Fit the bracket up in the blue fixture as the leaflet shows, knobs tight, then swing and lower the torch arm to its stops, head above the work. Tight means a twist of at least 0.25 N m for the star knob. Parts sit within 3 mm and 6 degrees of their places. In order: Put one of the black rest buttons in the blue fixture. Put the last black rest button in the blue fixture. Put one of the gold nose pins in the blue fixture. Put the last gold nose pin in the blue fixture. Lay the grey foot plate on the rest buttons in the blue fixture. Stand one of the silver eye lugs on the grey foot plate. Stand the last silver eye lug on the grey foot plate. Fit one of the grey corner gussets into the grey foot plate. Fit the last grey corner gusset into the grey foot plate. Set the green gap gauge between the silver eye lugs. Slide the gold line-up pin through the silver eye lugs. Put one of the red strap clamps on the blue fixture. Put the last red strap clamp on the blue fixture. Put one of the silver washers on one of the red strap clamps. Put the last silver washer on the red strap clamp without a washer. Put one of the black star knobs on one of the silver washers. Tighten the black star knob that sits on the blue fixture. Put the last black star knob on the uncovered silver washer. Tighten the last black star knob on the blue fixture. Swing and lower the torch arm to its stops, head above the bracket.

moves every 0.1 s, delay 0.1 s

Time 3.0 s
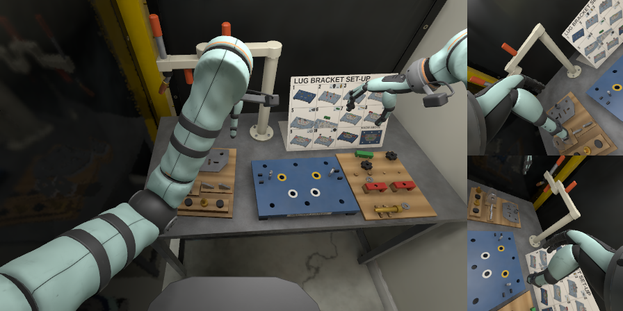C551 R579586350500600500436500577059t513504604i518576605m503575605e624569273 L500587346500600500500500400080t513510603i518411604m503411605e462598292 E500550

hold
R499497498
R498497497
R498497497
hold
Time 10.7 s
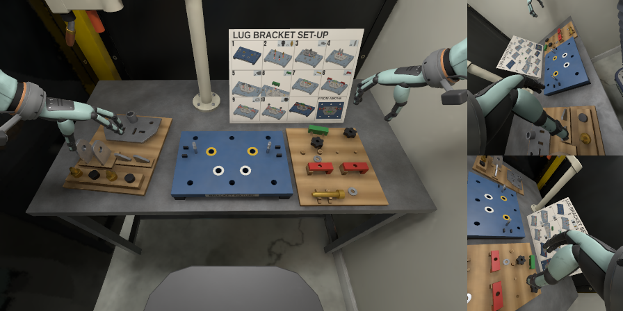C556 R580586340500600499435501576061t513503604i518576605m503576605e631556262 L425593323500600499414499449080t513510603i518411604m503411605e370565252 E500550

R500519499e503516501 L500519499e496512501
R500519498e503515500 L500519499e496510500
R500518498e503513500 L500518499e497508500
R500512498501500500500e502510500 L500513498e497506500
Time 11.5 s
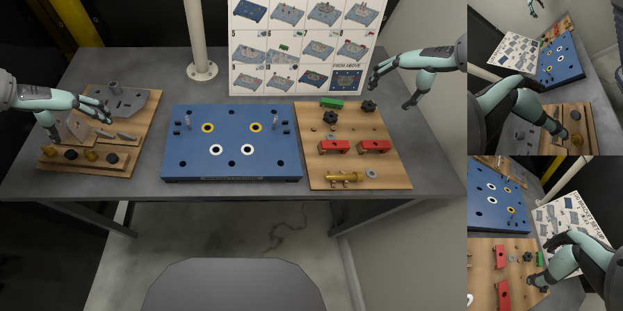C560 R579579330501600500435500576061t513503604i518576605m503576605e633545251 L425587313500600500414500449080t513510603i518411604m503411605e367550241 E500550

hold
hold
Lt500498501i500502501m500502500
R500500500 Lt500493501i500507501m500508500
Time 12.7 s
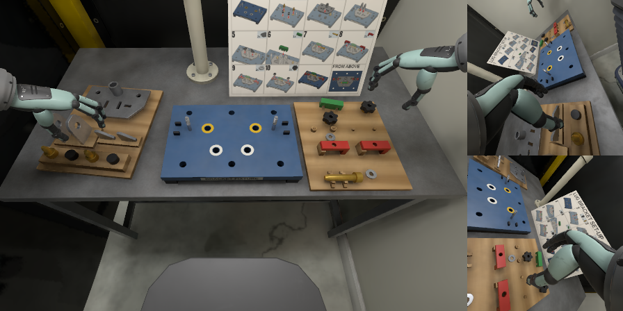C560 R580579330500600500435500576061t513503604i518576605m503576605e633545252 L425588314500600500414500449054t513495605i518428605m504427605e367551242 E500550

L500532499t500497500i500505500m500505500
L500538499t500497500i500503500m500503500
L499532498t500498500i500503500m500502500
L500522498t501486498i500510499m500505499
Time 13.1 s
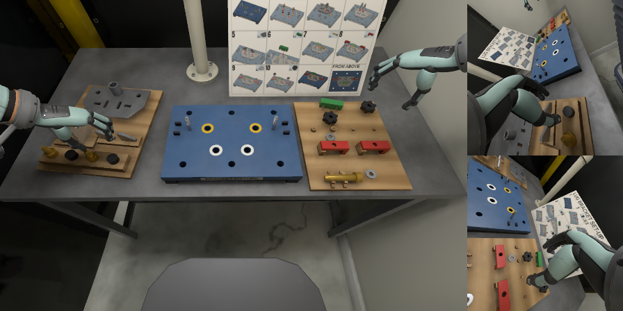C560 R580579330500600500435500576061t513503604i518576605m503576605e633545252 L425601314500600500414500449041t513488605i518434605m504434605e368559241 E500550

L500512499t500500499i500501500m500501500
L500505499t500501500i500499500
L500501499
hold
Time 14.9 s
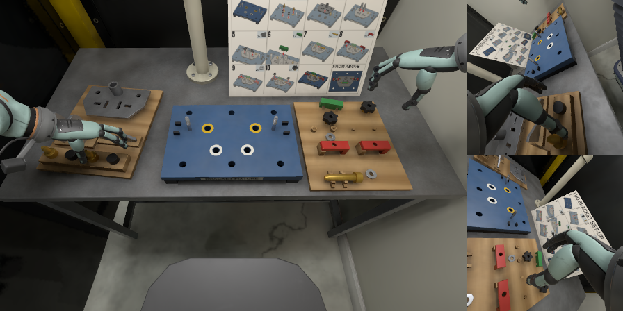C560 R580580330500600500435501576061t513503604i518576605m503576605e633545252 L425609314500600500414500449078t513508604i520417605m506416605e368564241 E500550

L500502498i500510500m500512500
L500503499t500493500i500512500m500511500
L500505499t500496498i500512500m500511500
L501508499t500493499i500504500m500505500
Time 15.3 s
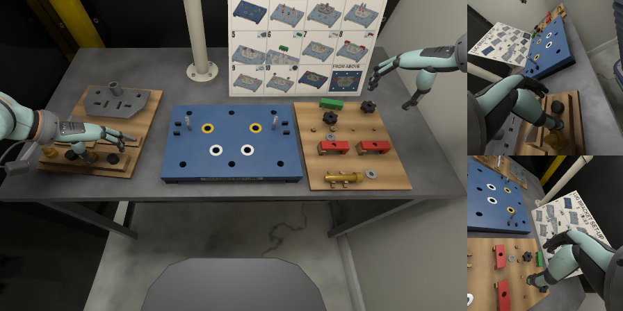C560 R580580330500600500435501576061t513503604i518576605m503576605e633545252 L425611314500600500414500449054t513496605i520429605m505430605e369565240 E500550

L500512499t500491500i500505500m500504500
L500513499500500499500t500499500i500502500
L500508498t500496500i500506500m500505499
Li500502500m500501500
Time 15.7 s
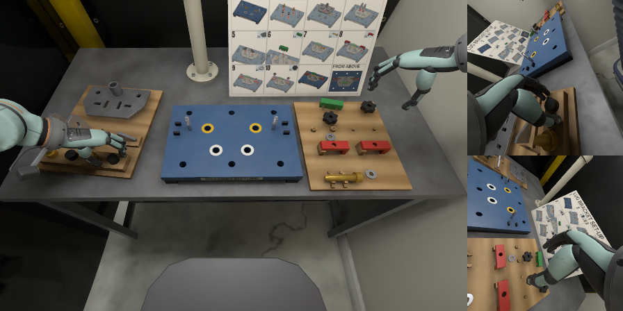C560 R580580330500600500435501576061t513503604i518576605m503576605e633545252 L425616314500600500414500449042t513490605i520434605m505435605e370569240 E500550

L500499499m500501500
Lt500493499i500503499m500503499
Lt500496500i500506500m500505500
Lt500491500i500511500m500510500
Lt500492501i500507501m500504501
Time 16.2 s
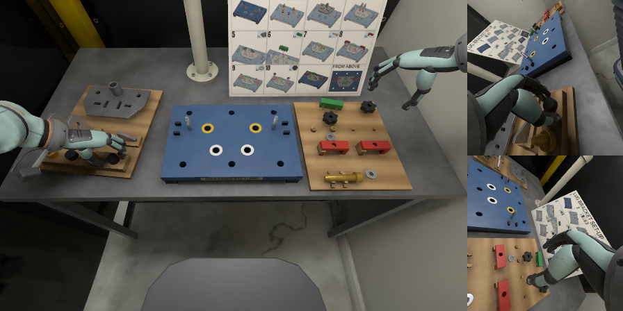C560 R580580330500600500435501576061t513503604i518576605m503576605e633545252 L425617314500600500414500449032t513484604i520439605m505439605e370570240 E500550

Lt500495500i500501500m500501500
Lt500494499i499500499m500501499
Lt501492497i499502498m500503498
Lt501493498
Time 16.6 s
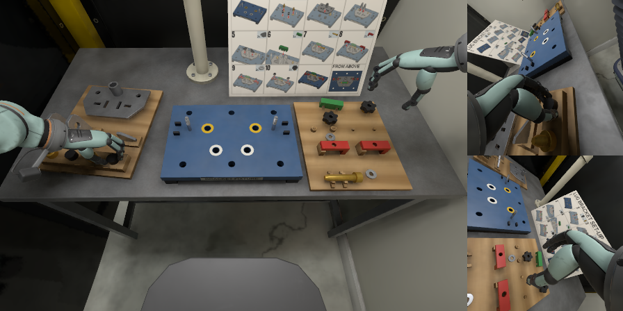C560 R580580330500600500435500576061t513503604i518576605m503576605e633545252 L425617314500600500414500449022t513478605i520443606m505443605e370570240 E500550

Lt500491498i500507499m500506499
Lm500506499
hold
hold
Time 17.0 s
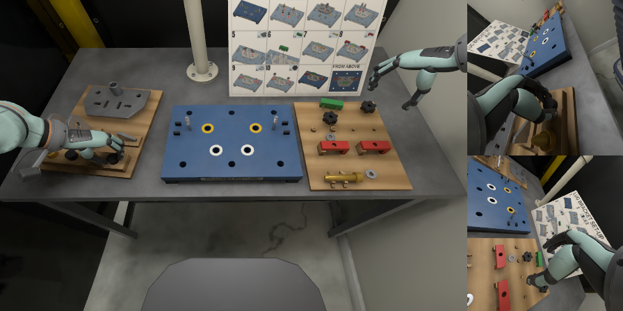C560 R580580330500600500435501576061t513503604i518576605m503576605e633545252 L425617314500600500414500449020t513477604i520444605m506444605e370570240 E500550

hold
L500496499
L500493499
L500488499
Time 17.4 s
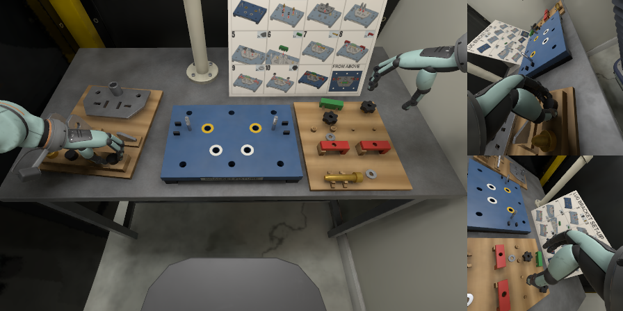C560 R580580330500600500435501576061t513503604i518576605m503576605e633545252 L425616314500600500414500449020t513477604i520445605m506445605e370569240 E500550

L500484499
L500485499
L500489499
L500492499
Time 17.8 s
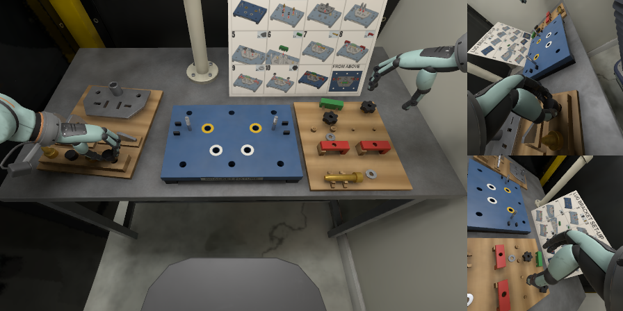C560 R580580330500600500435501576061t513503604i518576605m503576605e633545252 L425611314500600500414500449019t513477604i520445605m506445605e369566240 E500550

L500494499
hold
hold
hold
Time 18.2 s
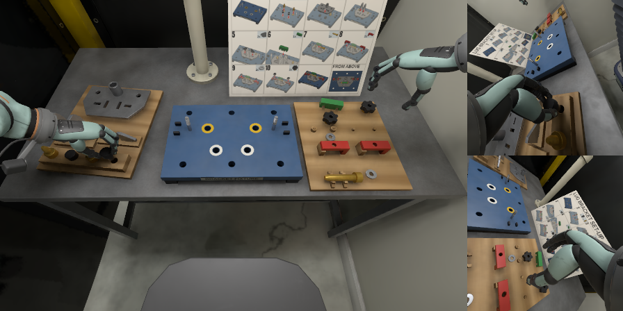C560 R580580330500600500435501576061t513503604i518576605m503576605e633545252 L425609314500600500414500449019t513477604i520445605m506445605e368564240 E500550

L507490499t502490498i499504499e501501504
L517482500500499500500
L535484502500497500500
L551491503500495500500
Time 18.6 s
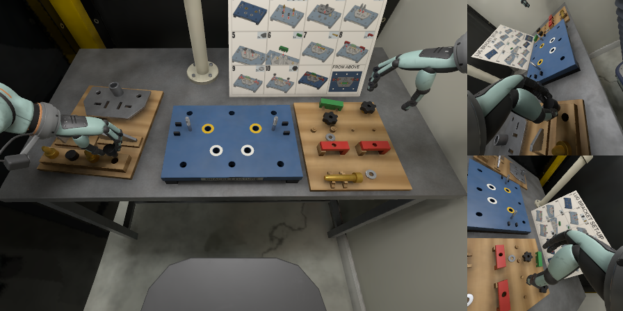C560 R580580330501600500435501576061t513503604i518576605m503576605e633545252 L431605314500600500415500448019t513477605i520445605m506445605e369564243 E500550

L558495504501495500500e519521541
L560498504501495500500e525526544
L562498503500494499500e532524547
L562497503500494499500e538521547
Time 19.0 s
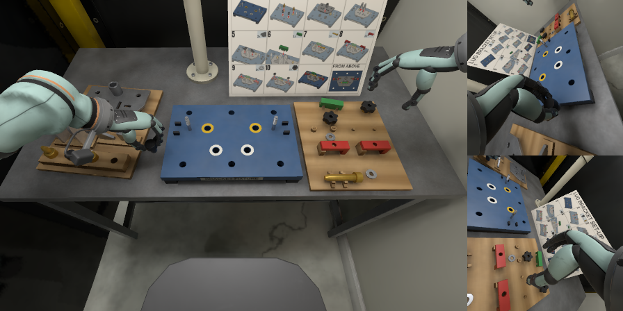C560 R580580330501600500435501576061t513503604i518576605m503576605e633545252 L456604316499600500419499441019t514477605i520445605m506445605e376571260 E500550

L562498503501495499500t500491497m499505498e543519545
L562498503501495499500e548516543
L561498503501495499500e552513539
L560499503500495500500e555510534
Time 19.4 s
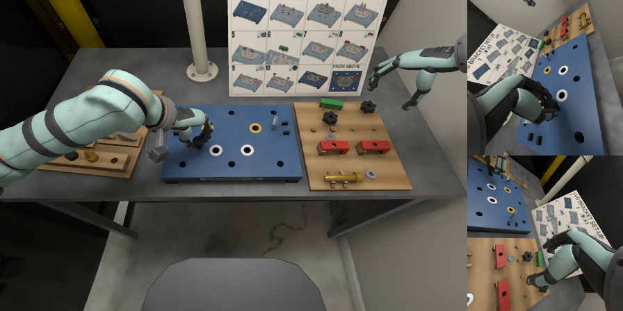C560 R580580330501600500435501576061t513503604i518576605m503576605e633545251 L484604319500600500424500434019t514477604i520445605m505445605e395579280 E500550

L556501503500495500500
L549503502501495499500
L533506500
L517508500501499499500
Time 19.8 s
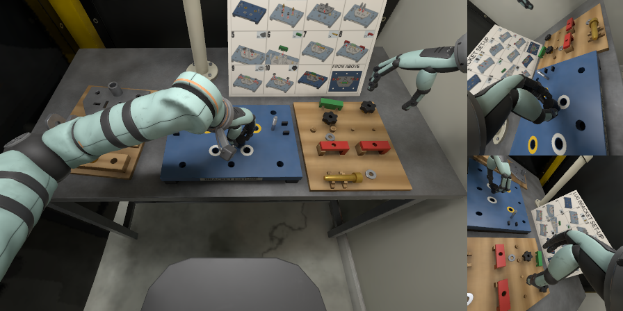C560 R579580330500600500435501576061t513503604i518576605m503576605e632545251 L506605320500600500429499429019t514477604i520445605m505445605e417581292 E500550

L507507499
L502503499
L499501499t499491498
hold
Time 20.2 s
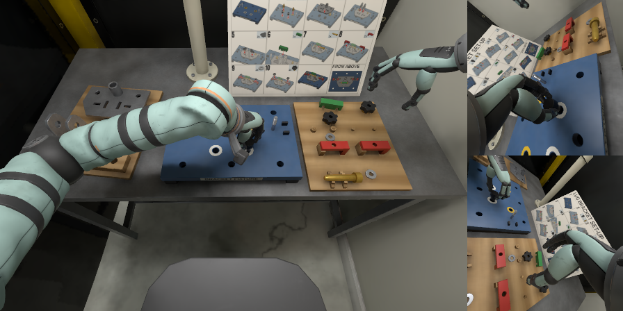C560 R579580330500600500435501576061t513503604i518576605m503576605e633545251 L510608321500600500430500429019t514477604i520445605m505445605e422584293 E500550

hold
hold
hold
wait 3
L498498499
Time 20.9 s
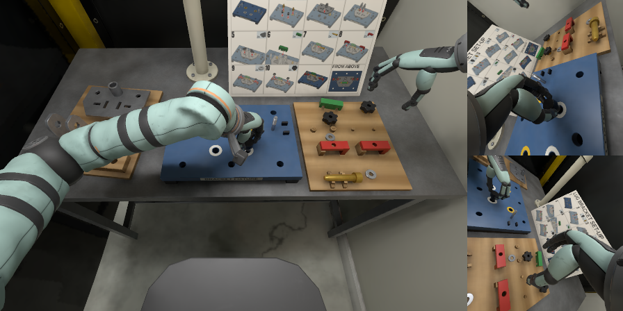C560 R579580330500600500435500576061t513503604i518576605m503576605e633545251 L510609320500600500430500429019t513477604i520445605m505445605e422584293 E500550

L498499499
L498504499
L499509499
L499511499
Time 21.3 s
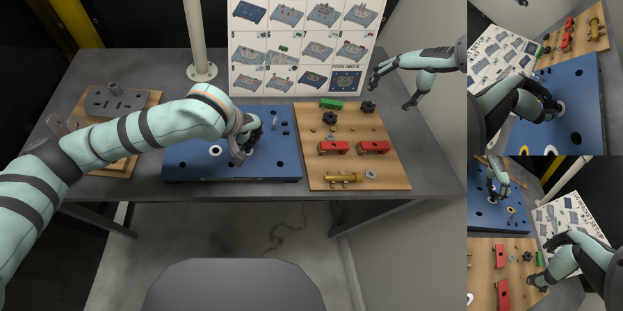C560 R579580330500600500435500576061t513503604i518576605m503576605e633545251 L509610321500600500430500429019t513477604i520445605m505445605e421585292 E500550

L499510499
L499506499
L499502499
L499500499
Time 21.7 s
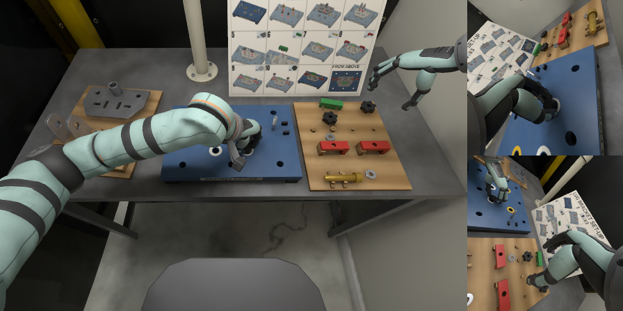C560 R579580330500600500435500576061t513503604i518576605m503576605e633545251 L509615321500600500430500429019t513477604i520445605m505445605e421587290 E500550

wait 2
Lt500495499i500502499m500503499
Lt500501500i500501500m500501500
Li500499500m500499500
Lt500502500i500498500m500498500
Lt500502500i500497500m500497500
Lt500503500i500497500m500497500
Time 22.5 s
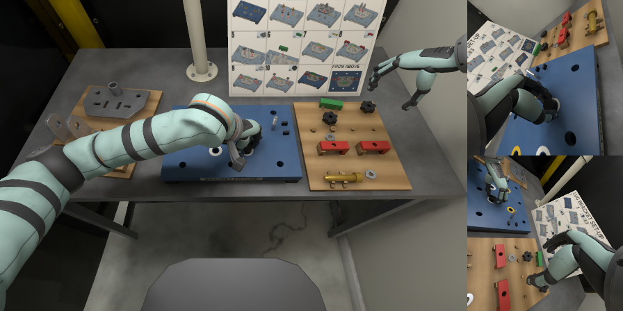C560 R579580330500600500435500576061t513503604i518576605m503576605e633545251 L509615321500600500430500429024t512480604i520443605m505443605e421588290 E500550

Lt500506500i500493500m500493500
hold
hold
hold
hold
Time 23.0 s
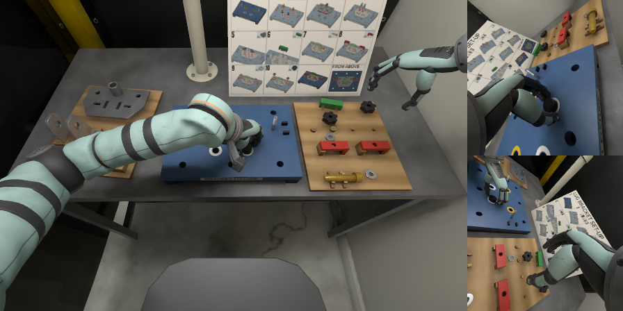C560 R579580330500600500435500576061t513503604i518576605m503576605e633545251 L509615321500600500430500429036t512485604i520436605m505436605e421588290 E500550

hold
L499497499
L499495499
L499493499
L499490499
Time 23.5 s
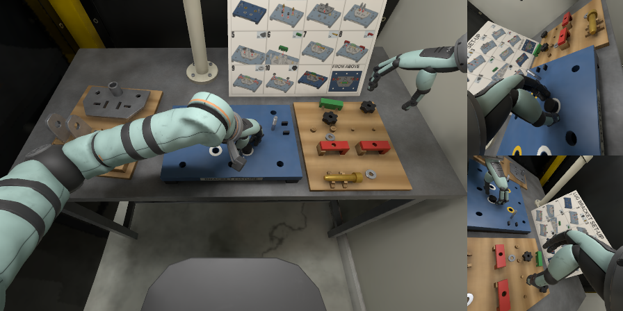C560 R579580330500600500435500576061t513503604i518576605m503576605e633545251 L509614320500600500430500429036t512485604i520436605m505436605e421587290 E500550

L495483499
L486475499
L471477498
L453485498
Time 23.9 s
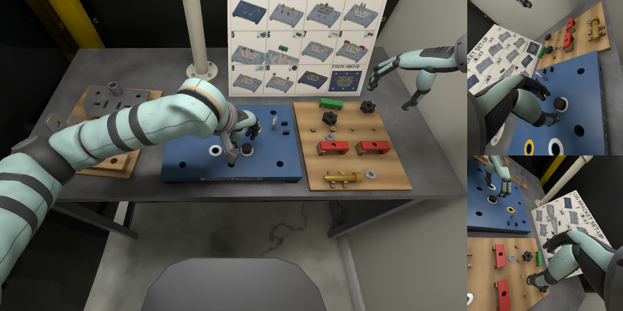C560 R579580330500600500435500576061t513503604i518576605m503576605e632545251 L505606320500600501430501429036t512485604i520436605m505436605e419583292 E500550

L442493497e450494476
L439497497m501500500e449494469
L439499497e451490465
L439499497e453487460
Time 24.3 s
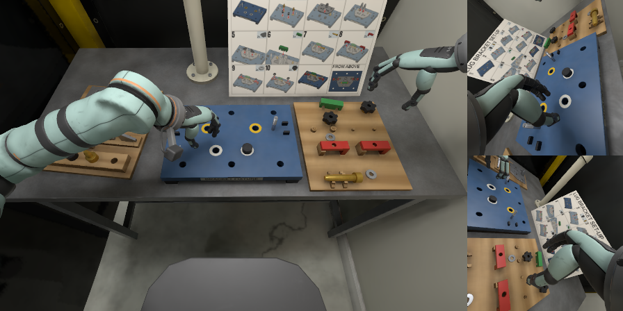C560 R580580330500600500435500576061t513503604i518576605m503576605e633545251 L480603320501600501430501429036t512485604i520436605m505436605e398579283 E500550

L439499497e457483457
L438499497e461480455
L439500497
L439500498
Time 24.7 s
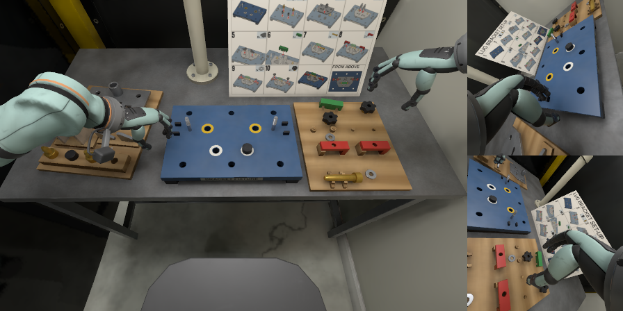C560 R580580330500600500435500576061t513503604i518576605m503576605e633545252 L454603318501600501430501429037t512486604i520436605m506436605e379572263 E500550

L439499498
L439499497e484474461
L439499497e489479465
L440499497e493483471
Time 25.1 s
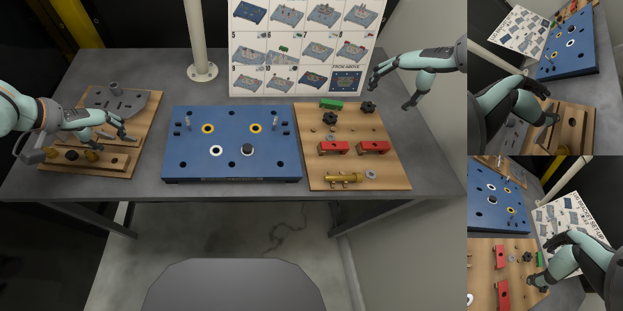C560 R580580330500600500435500576061t513503604i518576605m503576605e633545252 L427604318501600501430501429037t512486604i520436605m506436605e368560244 E500550

L443500498e496490478
L448503498e498499483
L459506498e499504488
L475508498e500507494
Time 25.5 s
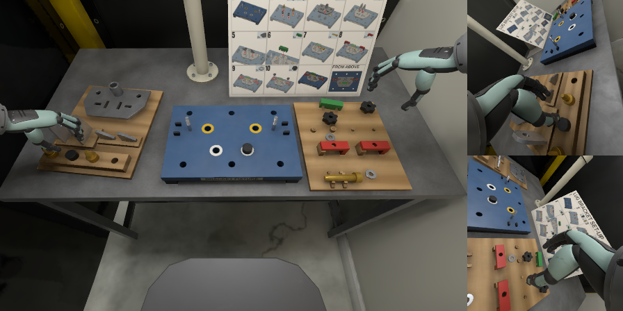C560 R580580331500600500435500576061t513503604i518576605m503576605e633545252 L403604317501600501430501429037t512486604i520436605m506436605e366555232 E500550

L488508498e501509500
L496506498
hold
L500500499
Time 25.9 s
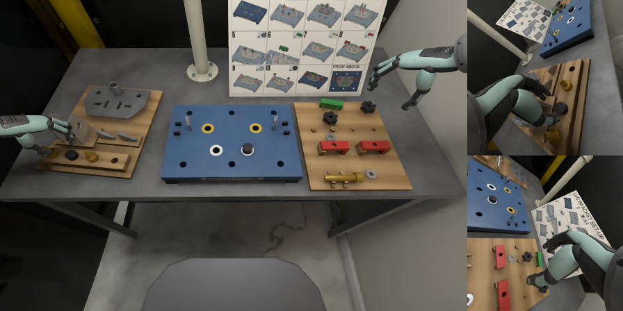C560 R580580330500600500435501576061t513503604i518576605m503576605e633545252 L398608317501600500430501429037t512486604i520436605m506436605e366558230 E500550

L500499499
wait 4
L502498499
hold
hold
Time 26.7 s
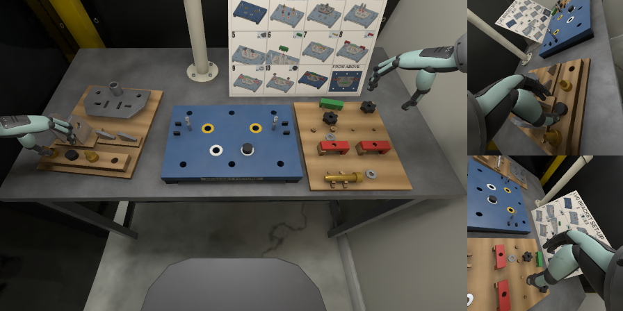C560 R580580330501600500435501576061t513503604i518576605m503576605e633545252 L399608317500600500430500429037t512486604i520436605m506436605e366558231 E500550

hold
L500509498500499500500
L501519498
L501520498
L500515499500500501500
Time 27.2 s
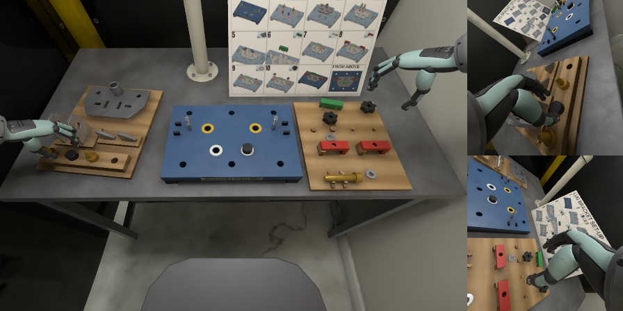C560 R580580330500600500435501576061t513503604i518576605m503576605e633545252 L399612317500600500430500428037t512486604i520436605m506436605e367561231 E500550

L500508499
hold
hold
Lt500497500i500503500m500503500
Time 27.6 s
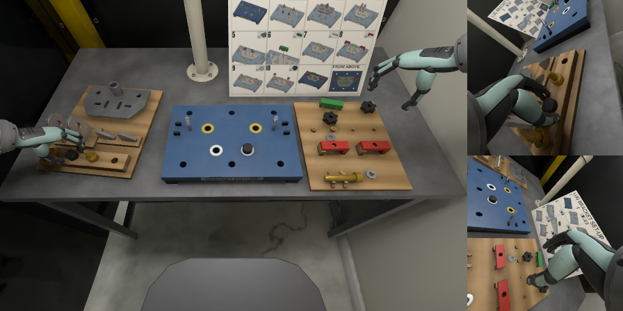C560 R580580330500600500435501576061t513503604i518576605m503576605e633545252 L399617317500600500430500428037t512486604i520436605m506436605e367564231 E500550

Lt500492500i500509500m500508500
L500499499t500493500i500507500m500507500
Li499502499m500502499
Lt500499500i500502500m500502500
Lt500496500i500505500m500505500
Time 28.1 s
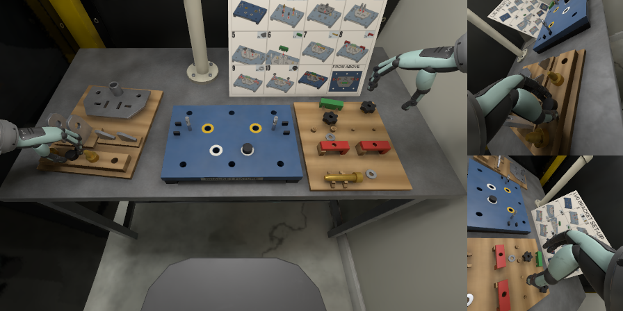C560 R580580330501600500435501576061t513503604i518576605m503576605e633545252 L399617317500600500430500428024t513479604i520443605m506442605e367564231 E500550

Li500503500m500504500
Lt500498500i500501500m499500500
Lt501496499i499501499m499501499
Lt501492498i499504499m499503499
L500498499t501489497i499505499m500505498
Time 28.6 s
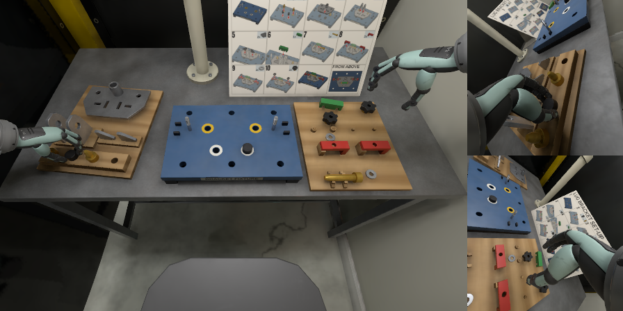C560 R580580330500600500435501576061t513503604i518576605m503576605e633545252 L399617317500600500430500428022t513478605i520444605m505444605e367564231 E500550

L500496499
L500493499i500506498m500505498
L500488499
L500484499
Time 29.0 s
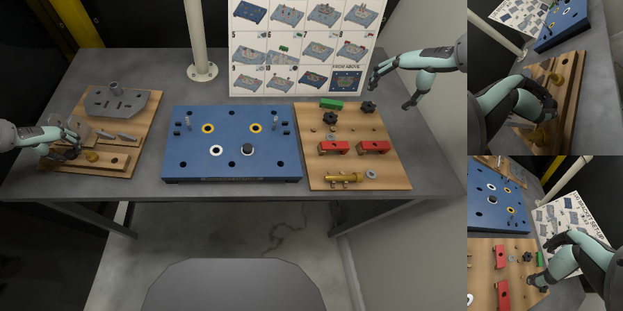C560 R580580330501600500435501576061t513503604i518576605m503576605e633545252 L399616316500600500430500428019t513477604i520444605m505444605e367563230 E500550

L500484499i499506499
L501488498
L501492499
L500495499
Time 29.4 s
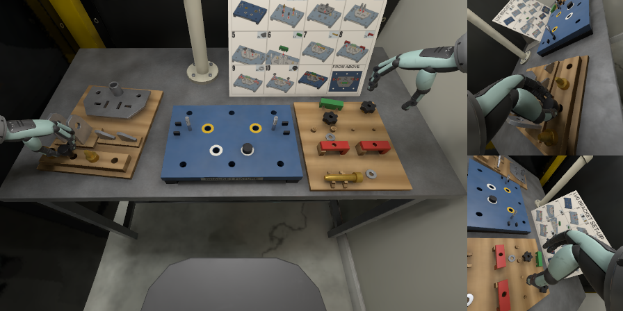C560 R580580330501600500435501576061t513503604i518576605m503576605e633545252 L399610316500600500430500428019t513477604i520445605m505445605e366559230 E500550

hold
hold
hold
L503485499
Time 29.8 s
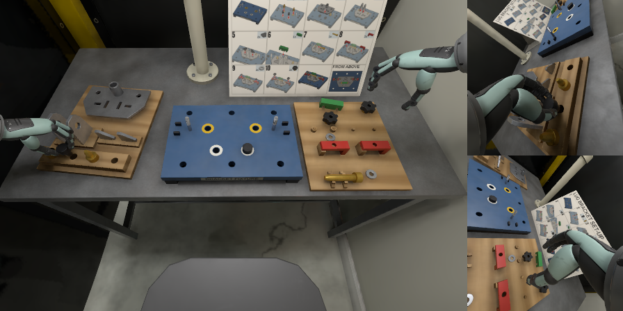C560 R580580330501600500435501576061t513503604i518576605m503576605e633545252 L399610316500600500430500428019t513477604i520445605m505445605e366559230 E500550

L508472499
L524465500
L541465501
L553476501
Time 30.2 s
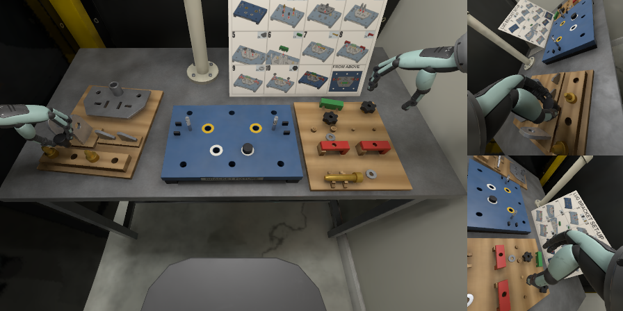C560 R580580330501600500435501576061t513503604i518576605m503576605e633545252 L406598317499600500430499428019t513477604i520445605m505445605e366552232 E500550

L560488501
L563494501500500499500e507519537
L564497501e511531543
L564498502e517531549
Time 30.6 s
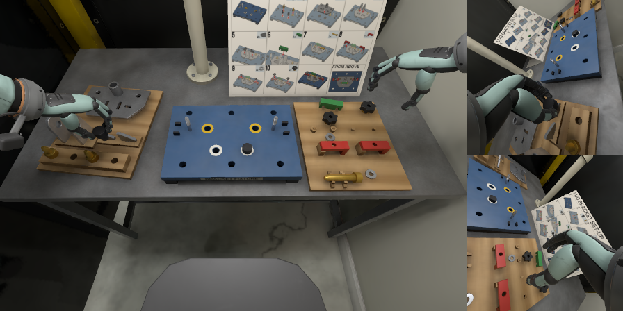C560 R580580330501600500435501576061t513503604i518576605m503576605e633545252 L432594318499600499431499428019t513477604i520445605m505445605e368550244 E500550

L565498502e523530552
L565498501e532528554
L565498501t500490497
L565501501
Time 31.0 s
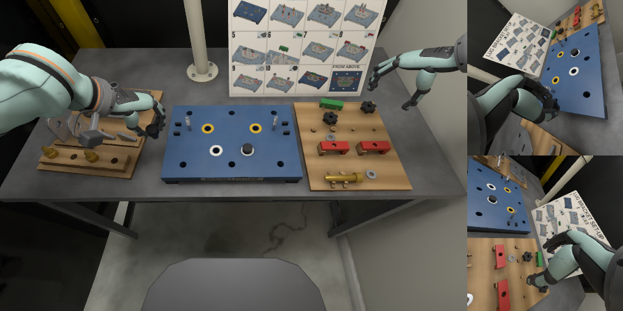C560 R580580330501600500435501576061t513503604i518576605m503576605e633545252 L460594319499600499431499428019t513477604i520445605m505445605e378562267 E500550

L563506501
L553517501
L541526500
L524526499
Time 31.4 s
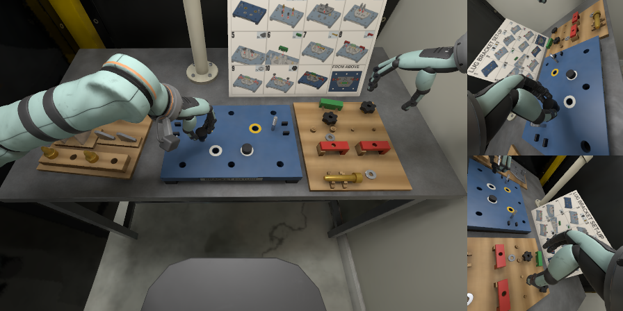C560 R579580330500600500435501576061t513503604i518576605m503576605e632545251 L485600320499600499431499428019t512477604i520445605m505445605e396570286 E500550

L510520498
L503513498
L500506499
hold
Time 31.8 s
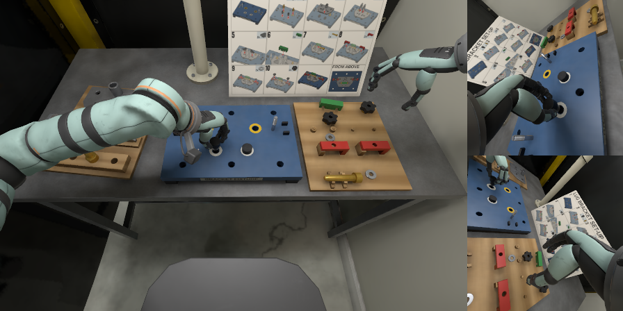C560 R580580330500600500435500576061t513503604i518576605m503576605e633545251 L490608320499600500430499428019t512477604i520445605m505445605e403578287 E500550

hold
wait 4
L498498499
hold
hold
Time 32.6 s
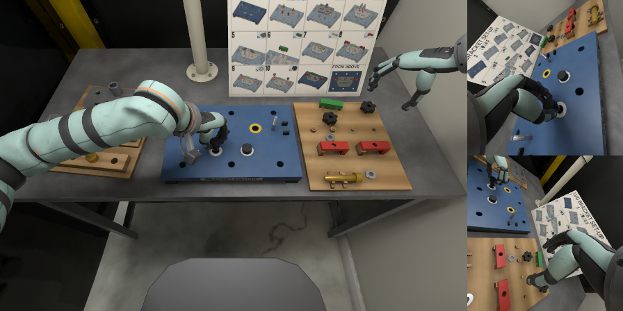C560 R580580330500600500435500576061t513503604i518576605m503576605e633545251 L489608320500600500430499428019t512477604i520445605m505445605e402578286 E500550

hold
L500500499
L500501498
L500505498
L500510499e502512495
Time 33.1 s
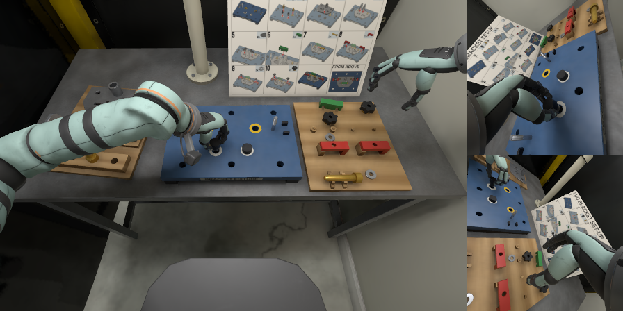C560 R580580330500600500435500576061t513503604i518576605m503576605e633545251 L489609320500600500430499428019t512477604i520445605m505445605e402579286 E500550

L499511499
L499509499
L499506499t502490498i498506498m501504499
L499503499
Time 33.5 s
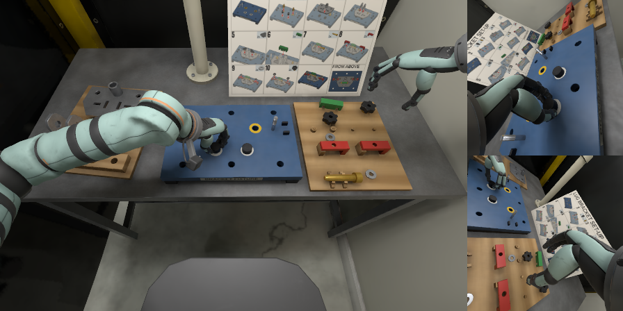C560 R580580330500600500435500576061t513503604i518576605m503576605e633545251 L490614320500600500430499428019t512477604i520445605m505445605e403583284 E500550

hold
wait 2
Lt501492498i500504499m500503499
Lt500497500i500502500m500501500
Lt500501500i500499500m500499500
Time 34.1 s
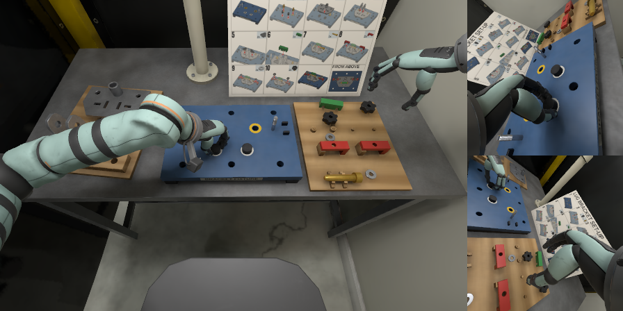C560 R580580330500600500435500576061t513503604i518576605m503576605e633545251 L489615320500600500430500428020t512477604i520445605m506445605e403583283 E500550

Lt500501500m500499500
Lt500502500i499498500m500498500
Lt500502500i500497500m500497500
Lt500505500i500494500m500494500
hold
Lt501503500
